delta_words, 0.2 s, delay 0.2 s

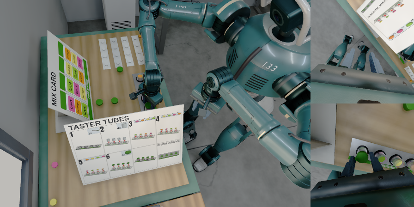R 48 881 501, 0 100 0, -67 0 74, 42. L 234 701 378, 0 100 0, -76 0 65, 42. Base. Camera 945, 8 86 50, 100 -9 0

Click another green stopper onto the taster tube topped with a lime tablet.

R left 20 up 24 away 5 tipaway 0 open 9 L right 0 B500500500
